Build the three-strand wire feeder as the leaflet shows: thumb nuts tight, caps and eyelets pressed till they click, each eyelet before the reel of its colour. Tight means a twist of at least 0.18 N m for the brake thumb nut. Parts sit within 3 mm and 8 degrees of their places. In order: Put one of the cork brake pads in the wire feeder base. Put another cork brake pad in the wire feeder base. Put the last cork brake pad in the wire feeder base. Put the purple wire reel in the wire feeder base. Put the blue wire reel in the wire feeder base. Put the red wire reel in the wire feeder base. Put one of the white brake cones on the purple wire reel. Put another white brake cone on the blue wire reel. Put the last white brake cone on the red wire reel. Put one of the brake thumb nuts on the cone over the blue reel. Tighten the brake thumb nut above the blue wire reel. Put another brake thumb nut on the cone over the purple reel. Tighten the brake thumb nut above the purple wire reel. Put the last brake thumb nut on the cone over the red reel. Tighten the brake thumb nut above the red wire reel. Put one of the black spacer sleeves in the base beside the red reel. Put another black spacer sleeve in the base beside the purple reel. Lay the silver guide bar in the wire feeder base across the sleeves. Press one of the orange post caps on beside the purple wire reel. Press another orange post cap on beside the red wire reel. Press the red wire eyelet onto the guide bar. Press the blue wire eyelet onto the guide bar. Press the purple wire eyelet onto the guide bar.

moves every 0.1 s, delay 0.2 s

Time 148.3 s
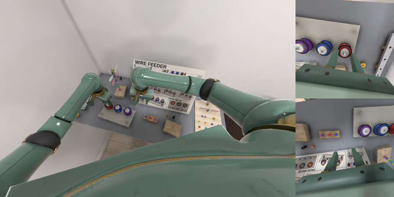C558 R492627322498600503401497516040e566582311 L433645328500600499409500541038e411593260 E485558

R514448514505494504500e517472511
R517451518506494505500e520476507
R519454521507494506500e524479503
R524457524507493506500e528483499
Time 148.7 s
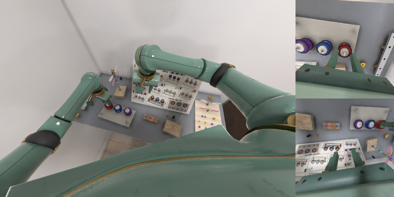C558 R497605327491599511401490508040e573569317 L433645328500600499409500541038e411593260 E485558

R527461527507492506500e530489494
R529466530507491507500e530496490 Le503502499
R531470530507491508500e530500487
R534474528507491508500e531504484
